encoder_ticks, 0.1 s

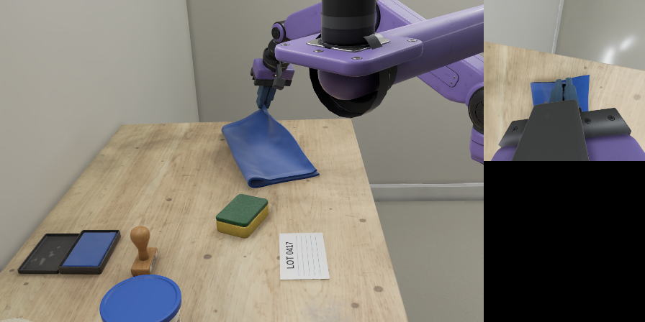R joints 12 -7 62 48 1 45 20, 755 -73 76, 43 -3 -90, -39 -91 -16, 7. Camera -199 759 509, 71 -56 -43, -64 -77 -6
2181,1964,2751,2590,2054,2558,2281,7

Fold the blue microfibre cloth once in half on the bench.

2174,1977,2769,2572,2041,2557,2324,5
